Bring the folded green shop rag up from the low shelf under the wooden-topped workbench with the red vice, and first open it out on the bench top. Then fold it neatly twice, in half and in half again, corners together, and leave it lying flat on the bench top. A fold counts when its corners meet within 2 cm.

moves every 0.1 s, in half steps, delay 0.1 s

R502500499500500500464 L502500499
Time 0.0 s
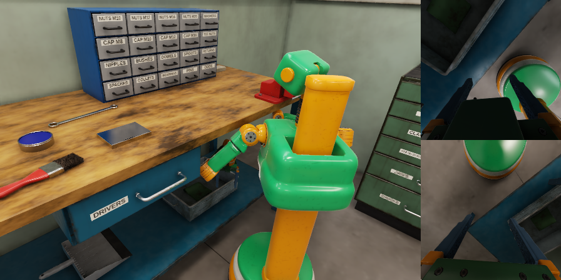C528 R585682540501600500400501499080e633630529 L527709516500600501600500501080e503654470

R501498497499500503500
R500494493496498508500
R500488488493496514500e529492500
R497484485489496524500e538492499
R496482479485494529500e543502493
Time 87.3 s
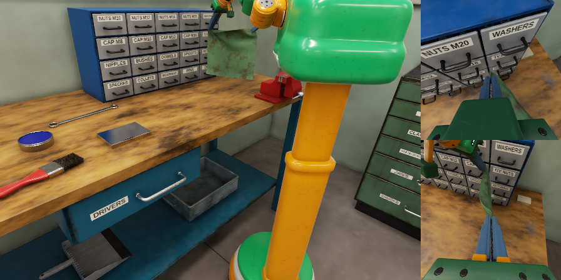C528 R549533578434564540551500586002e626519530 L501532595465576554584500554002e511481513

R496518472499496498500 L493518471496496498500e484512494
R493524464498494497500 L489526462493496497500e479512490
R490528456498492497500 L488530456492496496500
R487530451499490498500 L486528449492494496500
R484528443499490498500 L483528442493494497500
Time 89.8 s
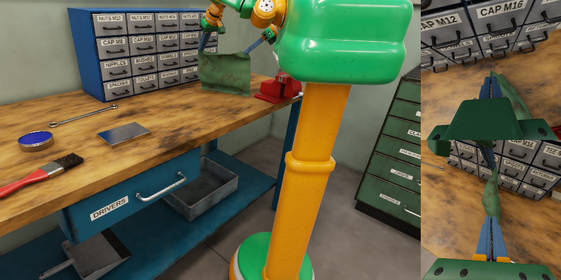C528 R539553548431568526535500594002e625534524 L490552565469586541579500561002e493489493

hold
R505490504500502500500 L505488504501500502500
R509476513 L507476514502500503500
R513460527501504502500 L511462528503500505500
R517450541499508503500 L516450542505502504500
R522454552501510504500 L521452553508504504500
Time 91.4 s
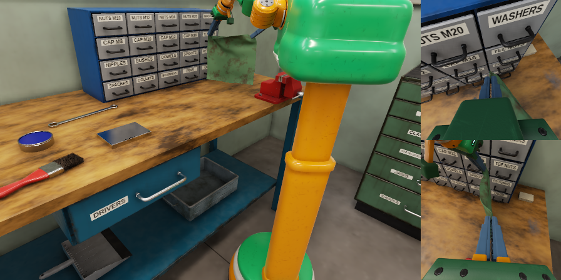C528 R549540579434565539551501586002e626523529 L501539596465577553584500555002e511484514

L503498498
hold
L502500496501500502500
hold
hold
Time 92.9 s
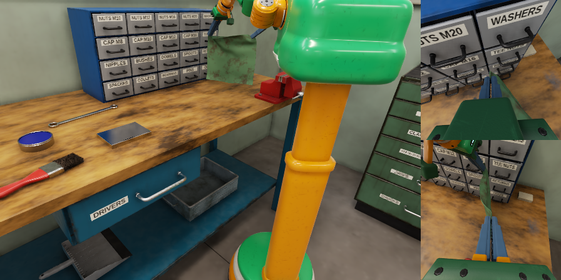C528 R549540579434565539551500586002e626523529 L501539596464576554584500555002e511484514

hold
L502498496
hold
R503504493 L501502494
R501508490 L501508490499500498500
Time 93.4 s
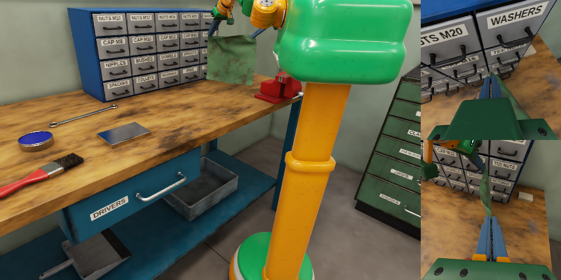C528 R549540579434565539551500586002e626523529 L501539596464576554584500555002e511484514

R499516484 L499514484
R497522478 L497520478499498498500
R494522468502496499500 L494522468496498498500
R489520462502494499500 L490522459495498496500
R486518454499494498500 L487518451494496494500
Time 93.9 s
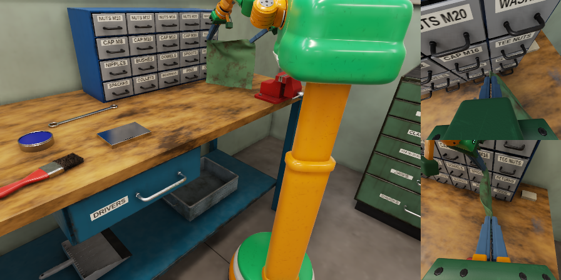C528 R548545574434564539550499587002e627527528 L500544591466578552583500555002e508484512

R486516449497492499500e495520492 L485516448492496496500
R486516447499490498500e492520491 L484516446493496497500
R485516448498492497500 L485516448493496497500
R486516449498492497500 L486516449492496496500
R486514454499492498500 L485514452493496497500
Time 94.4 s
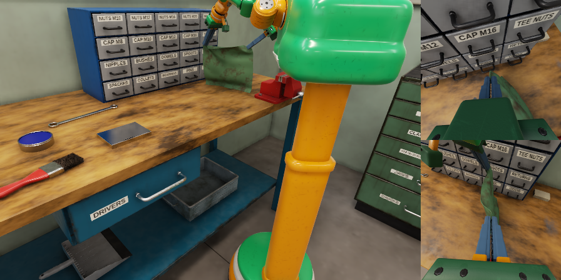C528 R543550561433566533544500590002e627532525 L495548578467582548582499558002e500485503

R490510463499494498500 L492510462494496499500
R495506474497496499500 L497506473
R501502487 L500504486497498499500
hold
R503500498 L501500497
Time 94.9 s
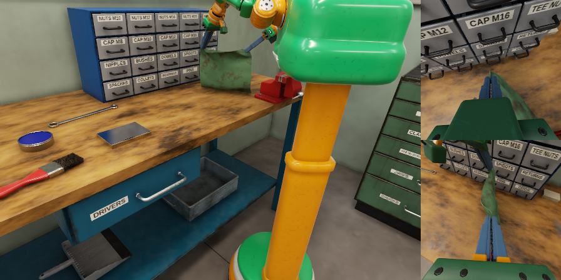C528 R541552554432567530540500591002e626534524 L493551571468584544580500559002e496486498

hold
hold
hold
hold
hold
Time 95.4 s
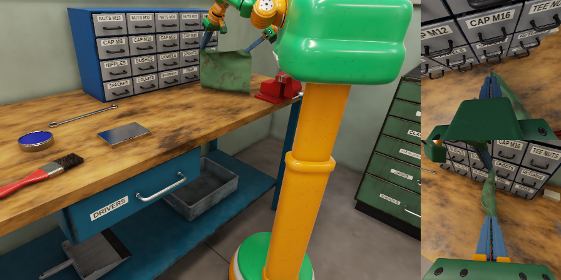C528 R541552554432567530540500591002e626534524 L493551571468584544580500559002e496486498

hold
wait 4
R500510488502498499500 L500508488499498498500
R496522479501494497500 L496520479
R490538466498492497500 L490536463495498496500
R486550454498490497500 L485550452492496496500
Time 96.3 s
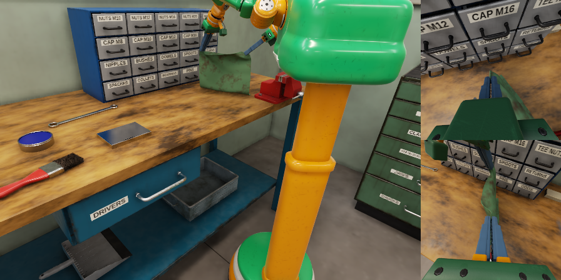C528 R540555552432567528538500592002e626535524 L492554569468584543580499560002e495487497

R484558446499488496500 L483558444491496494500
R484562443499486496500 L483562442491496494500
R483562444498488497500 L483562442489496495500
R483560444499490498500 L483560442491498497500e480554463
R484560443499490498500 L485558441492500496500e481570450
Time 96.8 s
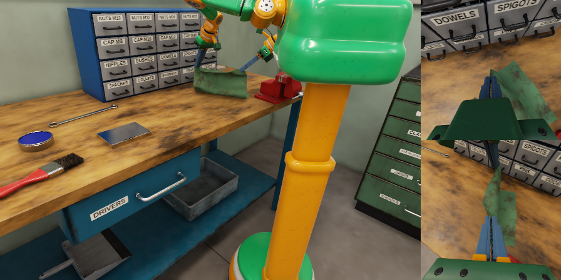C528 R534571538431570521528499596002e624543518 L486570555472589536578500562002e489497489

R485560445499490498500 L485558441492498496500
R485556448499492498500 L488554446493500497500
R486550449499492498500 L488550448493500497500
R489542454499492498500 L486542449494498499500
R490538459501492497500 L486538454496498498500
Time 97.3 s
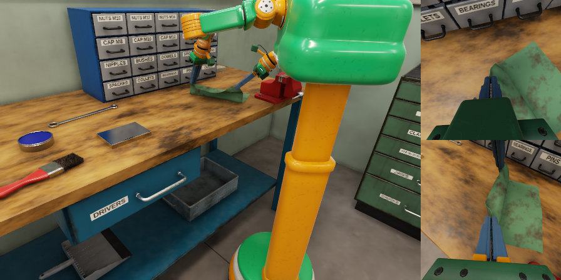C528 R530586524431571515521499598002e622550511 L482585541476592531578499562002e488520474

R489536462499492498500 L487534458496498498500
R489534462499494498500 L488532460
R490532463499494498500 L489530462497500499500
R491528465499494498500 L490526463496500498500
R495520474500494500500 L493520471
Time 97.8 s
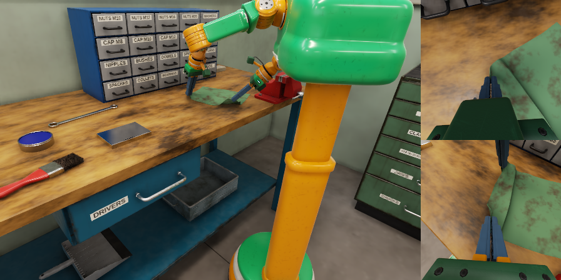C528 R526596514431572511515499599002e619553505 L478595531478593528578499562002e491527464

R498512482500496500500 L496514483
R501506490 L499506491498500501500
hold
R502500499
hold
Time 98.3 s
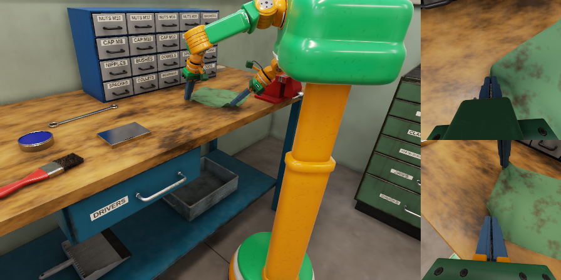C528 R525598511431572509513500599002e618554503 L477597527479594527578500562002e492528462

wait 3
R502500499 L503500501
hold
R502498499
hold
L503498498
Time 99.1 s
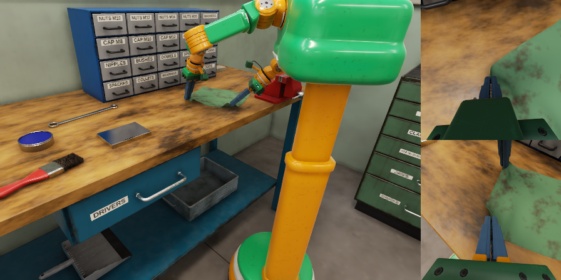C528 R525598511431572509513500599002e617553504 L477598528479594527578500562002e492528462

R502500496500500500518 L502498496500500500518
R501500494500498500500 L499500496
R501500490500496500540 L496500493500500500530
R501500487500494500500 L492500491
R501500483500492500500 L491498489
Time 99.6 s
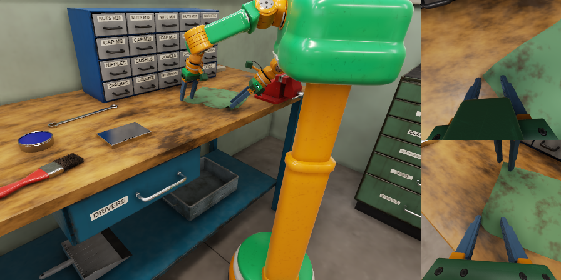C528 R525598510431572508511500599042e617553504 L476598527479594527578500562043e492528461

R501498483500492500500 L490496488500498500500
R500490486501492502500 L490490488500496500500
R501482487 L492482491501494502500
R503474493 L497474495499488503500
R500464500498502501500 L503466498499482503500
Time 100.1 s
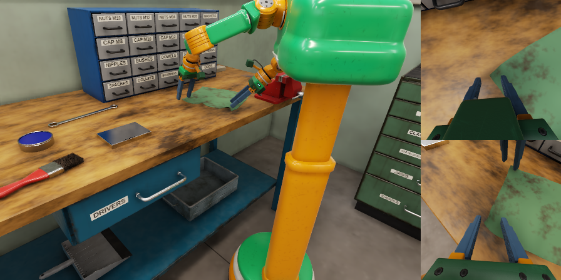C528 R525596506430572504505499600042e618553504 L473595525478594526576500565043e493528459

R500462507498506501500 L511464502501476502500
R502466513500512500500 L518468505501470502500
R502470518500514500500 L519472507502468503500
R502474518500514500500 L520476508502468503500
R501478516500512500500 L518480505501472502500
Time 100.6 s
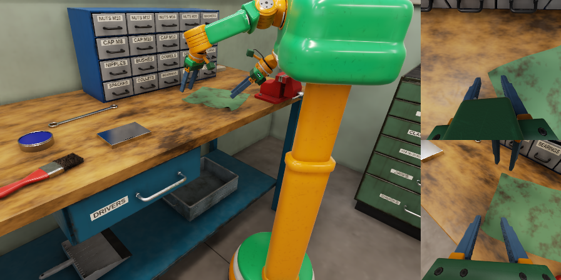C528 R525587510431572510514500599042e616552506 L477586526470593521557500582043e492528462

R502484511500510500500 L514484503503480501500e492488517
R503490505 L509490499503488501500
R502496499
hold
L502500499
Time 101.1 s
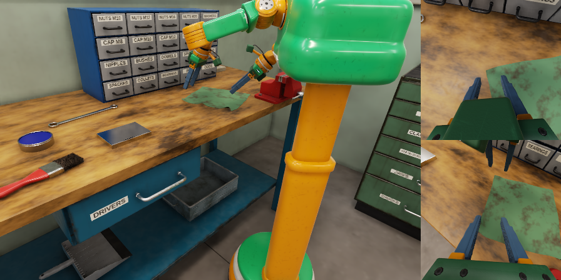C528 R524584512432572513520500598042e615551506 L479584526466593517546500589043e490526466

hold
R502506496503500501500 L501506502
R499518491504496499500e497494507 L498516504503498498500
R496532486506494498500e496494508 L494530506507498496500
R493548483507492500500e493494504 L493546507508498495500
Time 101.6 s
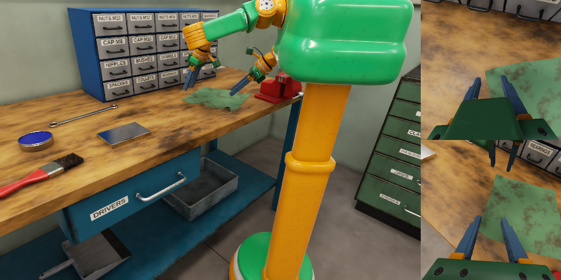C528 R524587511432572514518498598042e615551506 L478586528468593518545498589043e490526466

R493552483507492500500e493494504 L492550505508498497500
R498544489504494499500e492492505 L497544502506498498500
R501532494e492494505 L501532502
R503522498e493494504 L503520501
R503512498e495494503 L504510499
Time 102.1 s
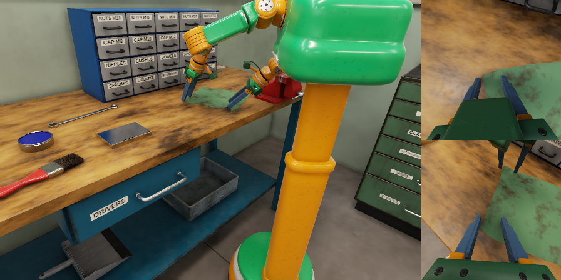C528 R522598508431571514513494599042e614550507 L476598529469593522543493590043e491529466

R503504498
hold
hold
R502502499 L501502497
R502508499 L502508499
R503512498 L503510498
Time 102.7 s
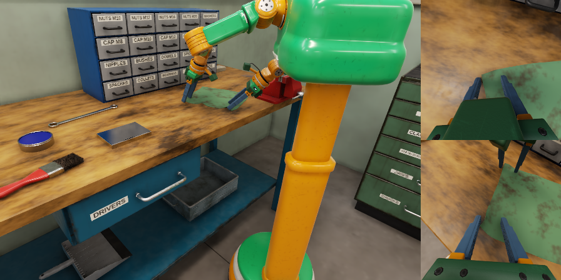C528 R523600508431572513513494599042e614549508 L476599529469593522543493590043e492530466

R503510498 L503510498
R502510499
hold
R501508502501500497494 L502506499501498497493
R502506503 L504506502
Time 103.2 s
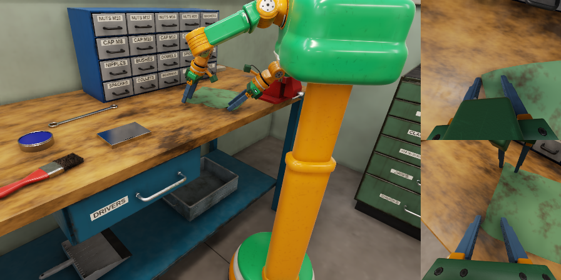C528 R523601508430571513513494599042e614549507 L476600529468592522544493590043e492531467

R502506506501500497486 L505506504501500497486
R503504512 L507506507
R503504515502500499490 L508504509501500497479
R503506515502500499490 L509504511
R504506514502500499495 L506504513501498497486
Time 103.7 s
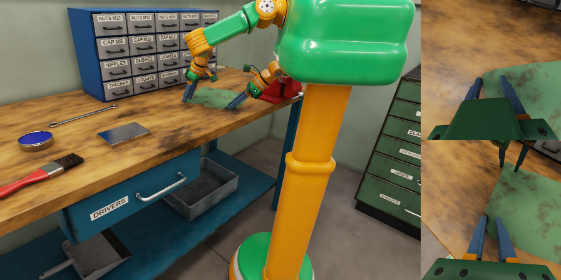C528 R523601509431571513513494599019e614549508 L477600529469592522543493590029e492531468

R506506513 L506504513
R504506509499502498494 L505504508500500500493
R503506508 L504504507
R503506508499500498495 L503506505
R504506509 L504506507
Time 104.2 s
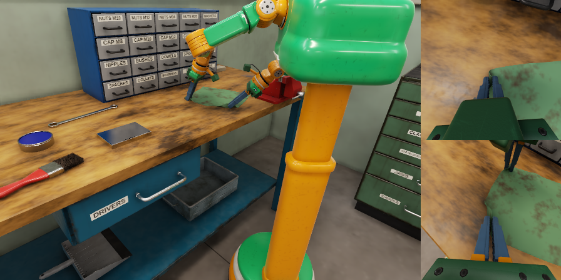C528 R523601511431571513513494599005e614549509 L478600532469592522543493590007e492532470

R502506511 L504504507
R502506511 L503504508
R504506509 L503506508
R503504508 L503506505
hold
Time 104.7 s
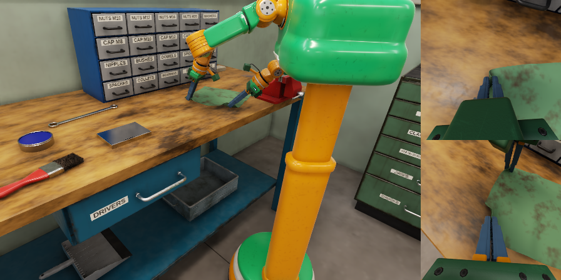C528 R523601513431571513513494599002e614548509 L479600534469592522543493590006e492533471

hold
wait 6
L501500502500500500500
hold
L500502500500500500495
hold
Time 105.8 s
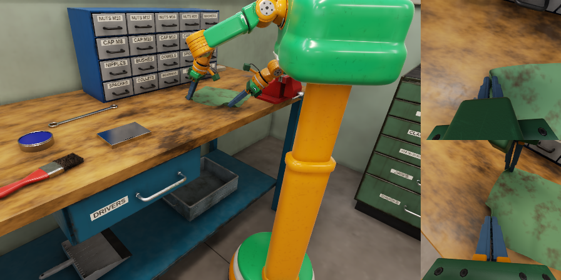C528 R523601514431571513513494599002e614548510 L479600534469592523543493590005e492533471

L502502499
hold
L502500499
hold
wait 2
L500500500500500500510
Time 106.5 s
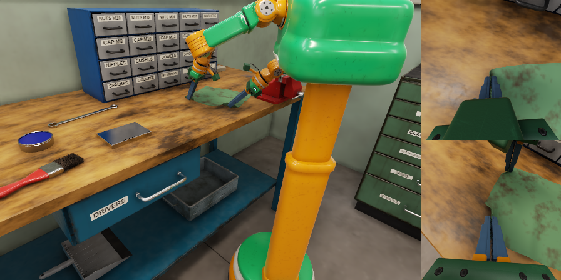C528 R523601514431571513513494599002e614548510 L479600534469592523543492590002e492533471

L500500500500500500505
hold
hold
L502500499500500500495
hold
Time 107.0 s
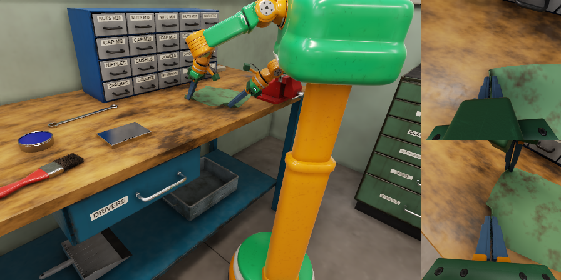C528 R523601514431571513513494599002e614548510 L478600534469592523543492590004e492533471

hold
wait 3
L503502501
hold
hold
R504498502 L502496499497500499500
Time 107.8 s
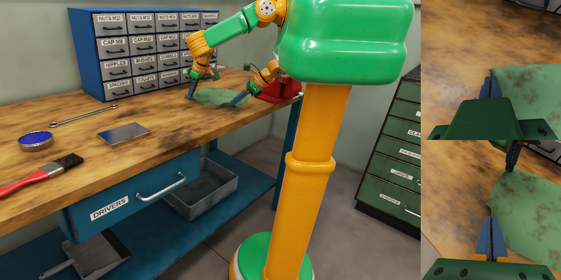C528 R523601514431571513513494599002e614548510 L479600534469592523543492590002e492533471

R504488502497502499500 L502490499496500501500
R504470502496504501500 L501474502493500504500
R506454501494506502500 L501456502492500505500
R507440503494506502500 L503442501493500504500
R506432506496506501500 L501432502
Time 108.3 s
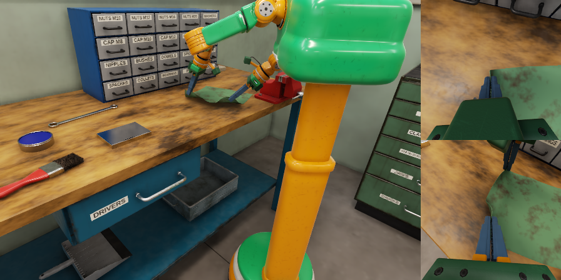C528 R524594515432572513516498599002e615546512 L478593535467593518543498590002e491531474

R504422507498508501500 L501422502497500499500
R503416505499508503500 L499416503
R503414505499508503500 L499414503498502501500
R506412506501506502500 L499414503
R505414504501506502500 L501414502
